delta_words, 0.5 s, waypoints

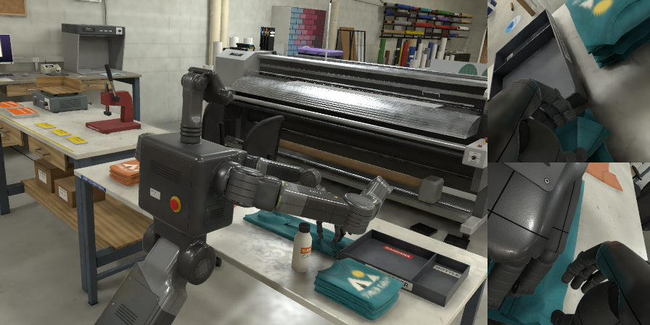R 426 722 1473, 0 100 0, -64 0 77, 35, tips 15 22 124, 21 72 125, 4 72 125, -12 73 122, -27 75 109. L 346 721 1390, 0 100 0, -79 0 61, 35, tips 15 -21 124, 21 -72 125, 4 -72 125, -12 -73 122, -28 -75 109. Base. Camera 778, 2 31 95, 100 -6 0

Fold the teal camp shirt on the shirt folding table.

R right 1 down 34 near 2 tipaway 0 open 1t500500500i500500500m500500500r500500500l500500500 L right 2 down 36 near 2 tipaway 0 close 1t500500500m500501500l500500500 B500500500
